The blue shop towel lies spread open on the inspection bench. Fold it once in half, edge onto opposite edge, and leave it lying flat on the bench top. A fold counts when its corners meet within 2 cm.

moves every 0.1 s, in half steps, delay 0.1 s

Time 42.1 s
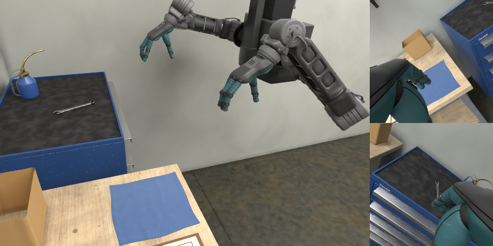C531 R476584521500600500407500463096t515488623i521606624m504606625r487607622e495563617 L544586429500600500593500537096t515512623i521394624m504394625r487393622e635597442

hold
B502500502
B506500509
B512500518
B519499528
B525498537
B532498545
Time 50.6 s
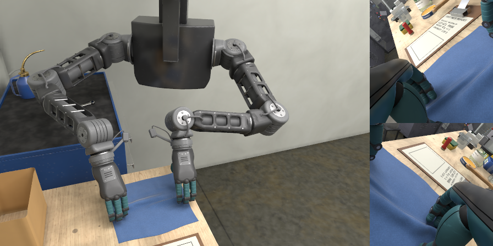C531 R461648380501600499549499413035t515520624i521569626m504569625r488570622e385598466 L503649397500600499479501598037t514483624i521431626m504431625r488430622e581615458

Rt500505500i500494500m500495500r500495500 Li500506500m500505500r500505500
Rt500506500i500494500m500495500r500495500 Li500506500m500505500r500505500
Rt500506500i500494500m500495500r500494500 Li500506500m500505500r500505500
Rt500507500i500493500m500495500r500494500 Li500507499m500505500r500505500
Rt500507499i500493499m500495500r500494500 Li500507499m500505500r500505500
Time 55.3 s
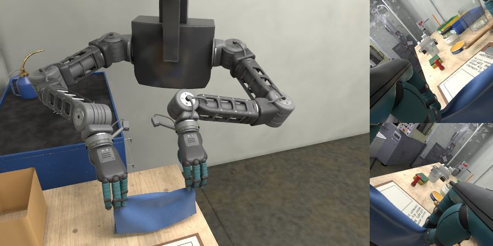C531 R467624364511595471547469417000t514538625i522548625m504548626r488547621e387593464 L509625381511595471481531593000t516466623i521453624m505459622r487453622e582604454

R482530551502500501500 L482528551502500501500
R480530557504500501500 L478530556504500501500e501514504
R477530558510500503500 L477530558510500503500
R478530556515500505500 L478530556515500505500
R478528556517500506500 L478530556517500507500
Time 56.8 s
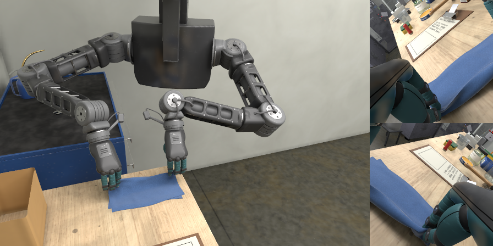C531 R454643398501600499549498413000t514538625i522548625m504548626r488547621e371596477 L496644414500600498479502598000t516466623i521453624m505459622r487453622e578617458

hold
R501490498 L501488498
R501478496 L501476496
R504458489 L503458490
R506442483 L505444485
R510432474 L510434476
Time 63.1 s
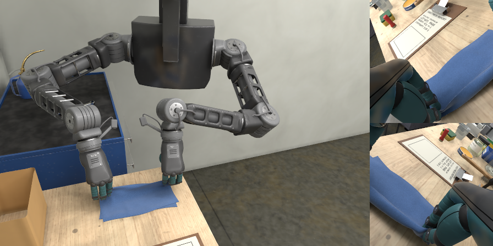C531 R450643389498600506546506411000t514538625i522548625m504548626r488547621e376597473 L493644404494599516483484597000t516465623i521453625m505459622r487453622e573617456

R491498522492502498500t501492499i499510499m500514500r499520502 L491496520487502496500t499505501i500485501m500477504r499484500
R488500530490500497500t501488500i500516500m501515500r500516501 L489502528483502494500t499509501i499481501m500481502r501489500e504498501
R490506532490500497500t501485501i500516499m501513500r500509500 L488506530483500494500t499512502i500485500m501487501r501492500
R491514529t500494501i500509501m500505500 L491514529485500495500t500505501i500495500m500495500
R493522523i500501500m500501500 L492522525489500496500
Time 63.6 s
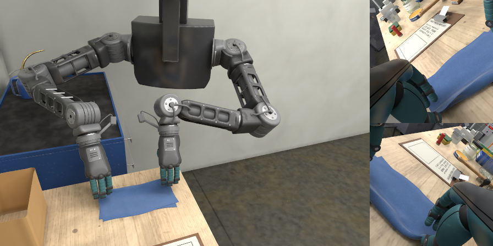C531 R448643395500600498545498411024t515527624i521566625m504566625r487565622e370598479 L491644409498600502483497599023t515472624i521433625m504435625r488436622e573617456

R493526515 L494524517i500502500
R497524510t500501500i500498500 L497524510
R499516504 L499516504
hold
L500506500501500498500m500500501
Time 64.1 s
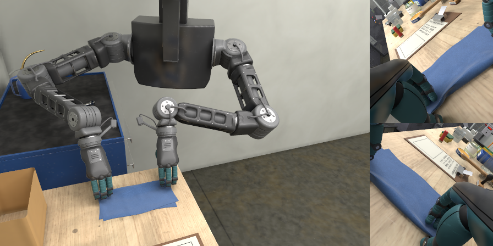C531 R447648398501600498545498411023t515528624i521565625m504565625r487566622e368599481 L490649412500600498483502599023t515472625i521435625m504434625r488435622e573620458

Lt500499500
L500504500
Rt500501500 L503492497503500499500
L510482489507500498500t500498499
Ri500501501m500501501 L524474472510500495500
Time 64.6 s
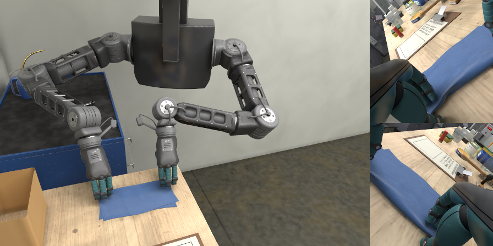C531 R447648398501600498545498411022t515528624i521565625m504565625r487566622e368599481 L490648412501600499483501599022t515472625i521435625m504435626r488435622e573619457

L539476458513500494500
L543486451513500494500t500501500
R499504502i500501500 L544496449513500494500
L533504456513500494500
L524506466508500496500e502484492
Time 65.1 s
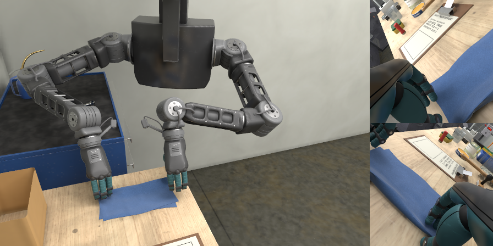C531 R447648398501600498545498411021t515529624i521565626m504565625r487566622e368599481 L499644402506599509483492598022t515471624i521435625m504434626r488435622e575615455

L510508482
hold
Ri500501500 L499500502500500500500
hold
L500500500
L499508497
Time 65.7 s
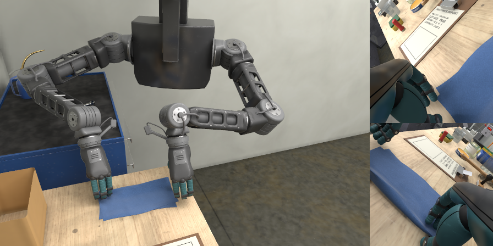C531 R447648398501600498545498411022t515529624i521565625m504565625r487566622e368599481 L502645398508599513483489598022t515472624i521435625m504434626r488435622e575613454

L499514496
L499516496
L501514498
L501510498
L501504496
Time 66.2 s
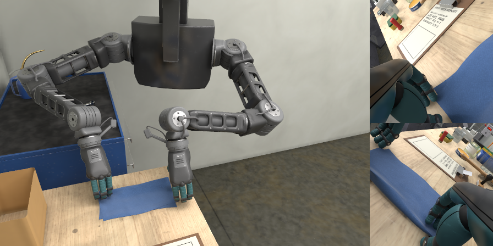C531 R447648398501600498545498411022t515529624i521566625m504565625r487566622e368599481 L502648397508599513483489598022t515472624i521435625m504434626r488435622e575614455

L502502494
L501502490
L502502488i500498501
L502502488
Li500497501
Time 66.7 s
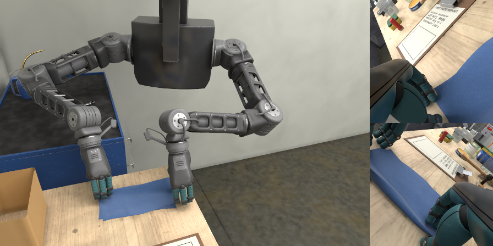C531 R447648398501600498545498411022t515529624i521566625m504565625r487566622e368599481 L502648395508599513483489598021t515472624i521437625m504434626r488435622e574613455

Li500496501
hold
Li500495501
R500502500
R501490492503500503500 L500498500i501495501
R502478480504500506500 L500494500
R504472455505500510500i500499500 L497490495i501496501
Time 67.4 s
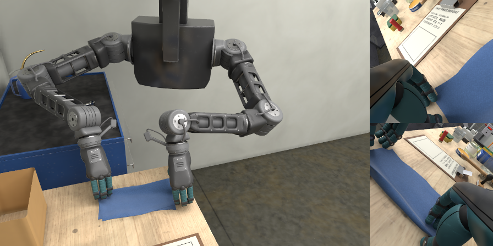C531 R447647397499600499545500411022t515529624i521566625m504566626r487566622e370598479 L502648394508599513483489598023t515472624i521434626m504434626r488435622e574613454

R506476435505500512500 L493486489
R510488423506500513500 L490488486i500502499
R510498423506500514500m500499499 L490492484i499503499
R509508438505500512500 L492500487
R508510454503500509500 L495502490
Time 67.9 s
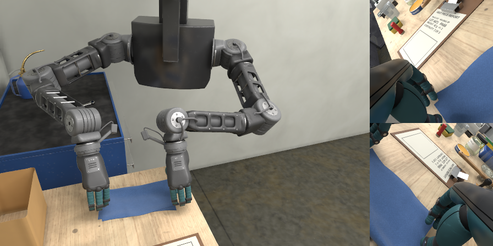C531 R448643382490599505545509411022t515529624i521565625m504566626r487566622e381596468 L500646391508599513483489598023t515472624i521433625m504434626r488435622e572612453

R504510476 Li500501500
R502502492
hold
hold
R499508497 L501508496
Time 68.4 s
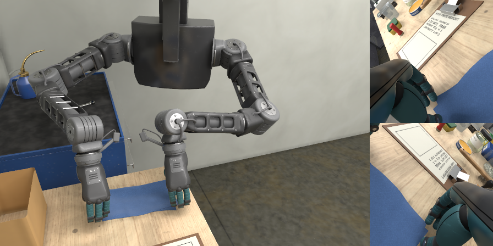C531 R449645376486599506545512411021t515529624i521565625m504565625r487566622e387595464 L500646390508599513483489598022t515472624i521435625m504434626r488435622e570611453

R499514496 L502514492
R499516497 L502516494
R500512500 L501512498
R500508500 L501506503
R500504500
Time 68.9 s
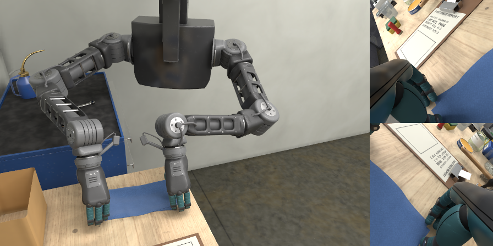C531 R449647375486599506545512411021t515529624i521565625m504565625r487566622e388596464 L500648389508599513483489598022t515472624i521435625m504434626r488435622e570612453

Ri500501500 L504504506
L508504507i500499500
Ri500502500 L510504509
L510504509
L506504506i500498501
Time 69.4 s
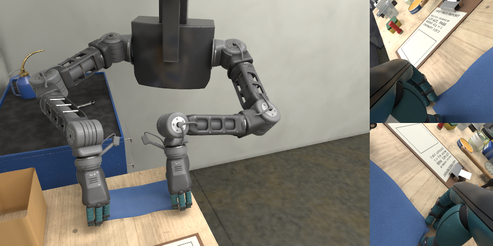C531 R449648375486599506545512411021t515529624i521565625m504565625r487566622e388596464 L501648390507599512483489598022t515472624i521436625m504434626r488435622e572613454

L505504504503500499500
Ri500501501
hold
L501504503
R499488502 L499494504499500502500
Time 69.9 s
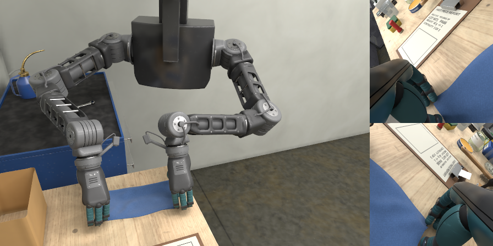C531 R449648375486599506545512411021t515529624i521565626m504565625r487566622e388596464 L502648390508599513483489598022t515472624i521435625m504434626r488435622e573613454

R499468504499498497500t500496500i500505500m500504500r500504500 L498482508497498503500i500498501
R496438511496498492500t500493500i500508500m500507501r500507500 L486468517494498506500
R489414520495498490500t500497500i500502500m500503501r500503500 L471458531491498510500i500501500
R483404534495498490500t500492500i500507500m500508500r500507500 L459466543490496511500i500501499e498498499
R478408548495498488500t500497500i500501500m500503500r500502500 L454480552490496511500i500501499
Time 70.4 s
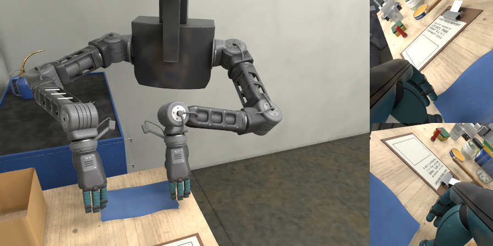C531 R448634378491600503546507412032t515524624i521571626m504570626r487571622e383593466 L498642395502600508482493598023t515472624i521434626m504434626r488435622e573613454

R474418561495496488500t500491500i500509500m500509500r500509500 L454492557491496510500
R470428568497496489500t500498500i500502500m500502500r500502500 L456502559491496510500
R474446561499498491500t500490500i500509500m500509500r500510499 L465508552491498510500
R481464546498500493500 L478508537494498506500
R491482527 L492506518497498503500
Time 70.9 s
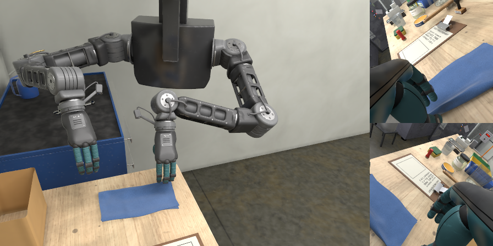C531 R442616393500600499548499413052t515513625i521581626m504581626r487581622e369587477 L487641408493600499480500598022t515472624i521435625m504434626r488435622e571616455

hold
hold
hold
L499504502
L499510504
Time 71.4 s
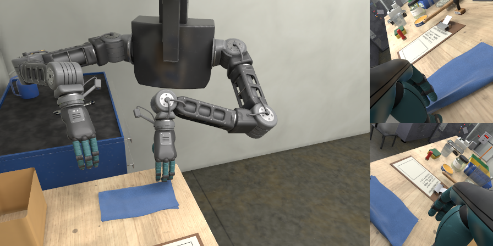C531 R441614395501600499548498413060t515509624i521584626m504584626r487585621e367587480 L486641410492600498479500598022t515472624i521435625m504434626r488435622e571618456

L499518504
L499522504
L499526504
L498526506
L499522504
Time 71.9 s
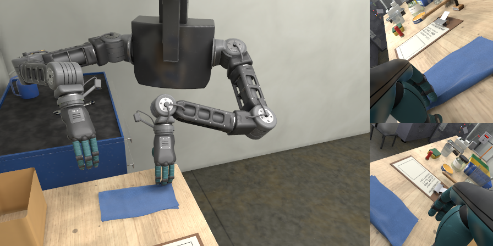C531 R441614395501600499548498413060t515509624i521584626m504584626r487585621e367587480 L486646411492600498479500598022t515472624i521435625m504434626r488435622e571620457

L499518502
hold
L501506503
hold
hold
L497494501
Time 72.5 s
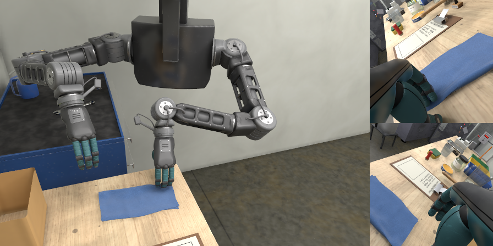C531 R441614395501600499548498413060t515509624i521584626m504584626r487585621e367587480 L486649411492600498479501598022t515472624i521435625m504435625r488435622e571621458

L492482499
L473468493500498500500m500499500e470482482
L456462488500496500500e451476476
L440468485
L434484483500496500500m500501500
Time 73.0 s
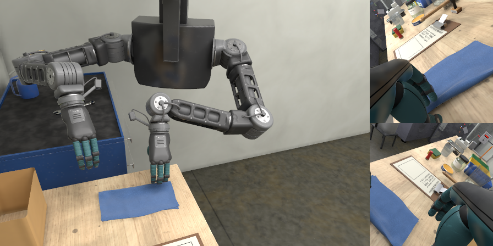C531 R441614395501600499548498413060t515509624i521584626m504584626r487585621e367587480 L480642409492600498477500597022t515472624i521435625m504434625r488435622e563617454

L433504485500496500500
L440516485
L457524490500498500500
L478526497
L492526499
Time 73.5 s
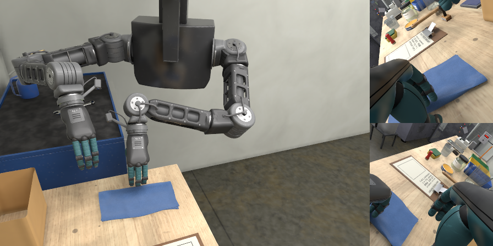C531 R441614395501600499548498413060t515509624i521584626m504584626r487585621e367587480 L466644406493600498475500597022t515472624i521435625m504435625r488435622e550617453

L497522501
L499516502
L499510502
L500506500m500499500
hold
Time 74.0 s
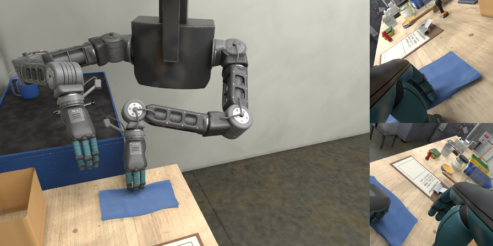C531 R441614395501600499548498413060t515509624i521584626m504584626r487585621e367587480 L465649406493600498475500597022t515472624i521435625m504435625r488434622e549618454

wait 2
Lm500498501
L501498503
L501484503
L505460504501500498500t500507500i500492500m500490501r500493500e503480490
L513434506499502497500i500493500m500493500e508464482
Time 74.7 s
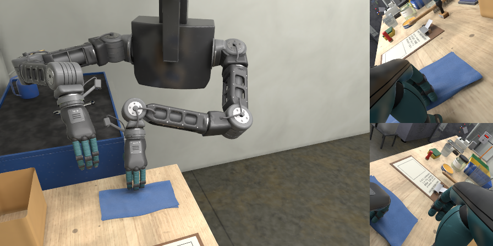C531 R441614395501600499548498413060t515509624i521584626m504584626r487585621e367587480 L465645407493600498474500597026t515473624i521433625m504432626r488433622e549617453

L522418509499502496500t500509500i500491500m500492500r500490500e523442474
L536416514501502496500e538420468
L547418517502504494500t500508500i500493500m500493500r500492500e552402468
L556424522502504494500e564400477
L561432526502502494500t500508500i500493500m500493499r500493500e563406487
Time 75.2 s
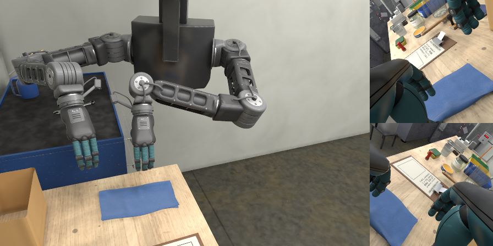C531 R441614395501600499548498413060t515509624i521584626m504584626r487585621e367587480 L473627410497600498477501597048t515484624i521422625m504421626r488421622e557602447

L565440527502502494500m500495500e568414497
L557452525e556428503
L543468518501502496500e544442506
L524482510i500499500e526460504
Le512482502
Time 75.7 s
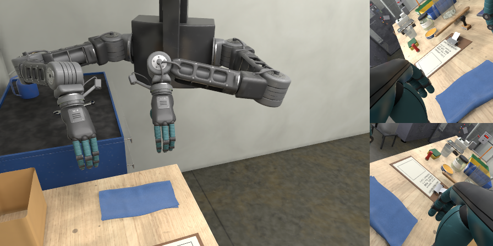C531 R441614395501600499548498413060t515509624i521584626m504584626r487585621e367586480 L487615416500600498479502598060t515491624i521416625m504416625r488415622e572582446

hold
hold
hold
hold
hold
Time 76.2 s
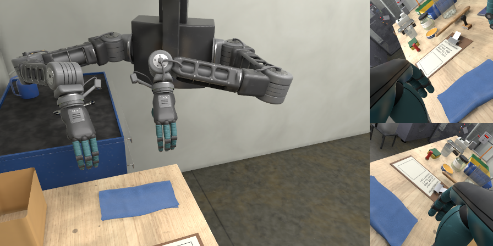C531 R441614395501600499548498413060t515509624i521584626m504584626r487585621e367587480 L488614416500600498479502598060t515491624i521416625m504416625r488415622e573579447

hold
hold
hold
hold
hold
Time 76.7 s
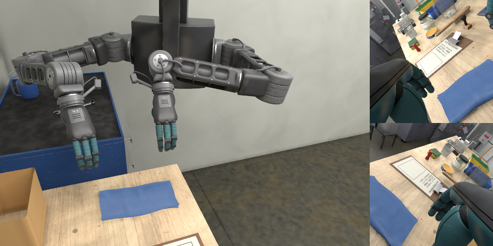C531 R441614395501600499548498413060t515509624i521584626m504584626r487585621e367587480 L488614416500600498479502598060t515491624i521416625m504416625r488415622e573579447

done
